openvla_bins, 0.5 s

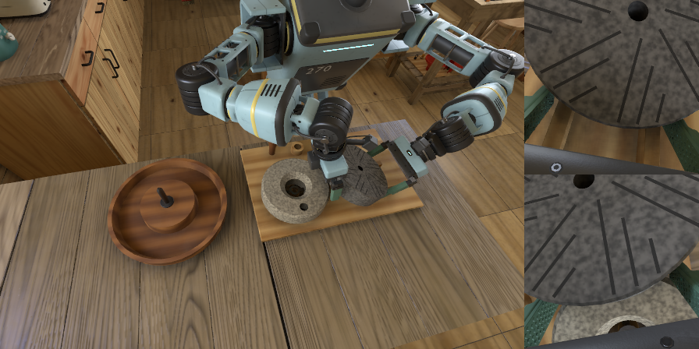R 167 5 648, 18 50 85, 20 83 -52, 110. L 315 4 709, -76 50 41, -26 -82 51, 110. Base. Camera 634, 3 -54 -84

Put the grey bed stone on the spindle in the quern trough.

127 128 127 128 128 128 255 122 133 133 125 115 136 255 128 128 128
